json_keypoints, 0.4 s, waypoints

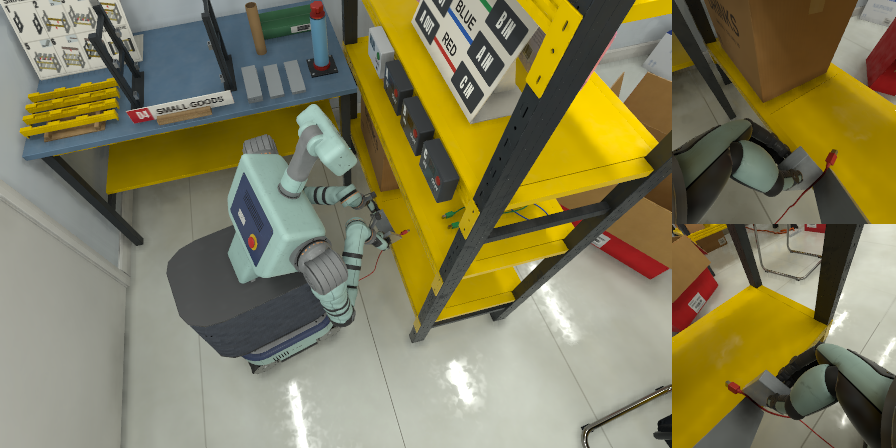R 490 -71 505, 59 47 -66, 14 -86 -49, 10, tips 12 28 104, 18 50 105, 4 52 105. L 516 30 505, 33 -63 -70, -44 -76 48, 10, tips 13 -27 104, 18 -49 105, 4 -50 105. Base. Camera 46 -641 1829, 20 47 -86, 89 -46 -5
{"right": {"points": [419.3, -127.5, 584.0, 487.6, -58.2, 512.2, 491.8, -84.4, 497.4], "thumb": [11.9, 27.7, 104.3], "index": [17.9, 49.9, 104.7], "middle": [3.7, 51.5, 105.2]}, "left": {"points": [475.9, 105.9, 589.4, 509.3, 18.9, 512.4, 522.5, 41.6, 498.1], "thumb": [13.5, -27.0, 104.2], "index": [17.5, -49.3, 105.0], "middle": [4.1, -49.7, 105.4]}, "base": [0.0, 0.0, 0.000]}

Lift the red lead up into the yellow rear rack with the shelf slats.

{"right": {"points": [541.3, -149.7, 549.7, 625.4, -91.5, 486.2, 628.6, -109.1, 477.4], "thumb": [14.9, 47.7, 96.3], "index": [16.9, 38.2, 100.1], "middle": [3.3, 44.2, 102.1]}, "left": {"points": [612.7, 78.9, 555.5, 653.8, -10.4, 485.9, 665.0, 3.8, 477.3], "thumb": [14.9, -47.9, 95.6], "index": [17.5, -39.3, 102.0], "middle": [4.2, -42.5, 102.6]}, "base": [0.1, 0.0, 0.000]}
